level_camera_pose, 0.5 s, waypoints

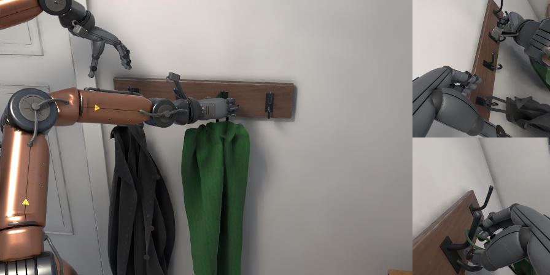R 47 487 1146, 33 29 90, 94 -9 -32, 21, tips 11 23 104, 17 56 105, 3 56 105, -10 52 102. L -236 372 1083, 0 100 0, -78 0 -62, 81, tips 13 10 103, 18 -89 104, 3 -89 105, -11 -90 102. Camera 2098, 0 46 89, 100 0 0
R512622537533529590594491468021t500500500i500500500m500500500r500500500 L441593521500600500422500438081t500500500i500500500m500500500r500500500

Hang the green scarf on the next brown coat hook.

R512623538533530590594492468021t501500500
